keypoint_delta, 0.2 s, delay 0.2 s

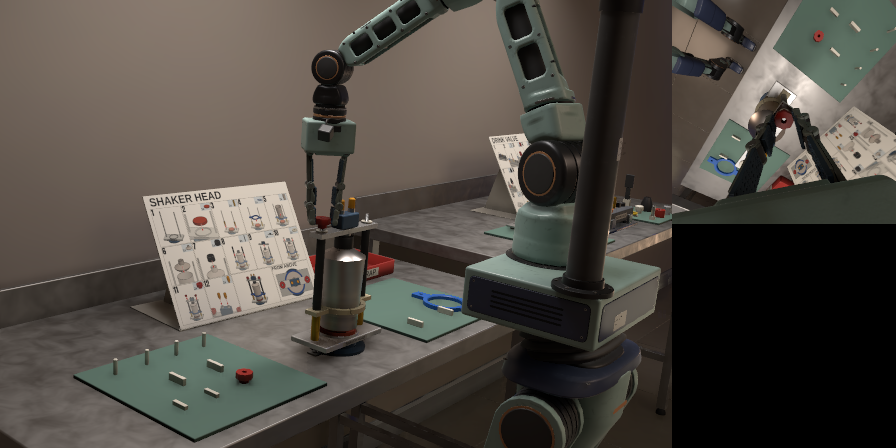R -3 335 1567, 0 100 0, -98 0 -20, 30. Base. Camera 619, 1 22 98, 100 -7 0

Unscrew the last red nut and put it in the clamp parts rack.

R500496500473501530530501469 B500500500
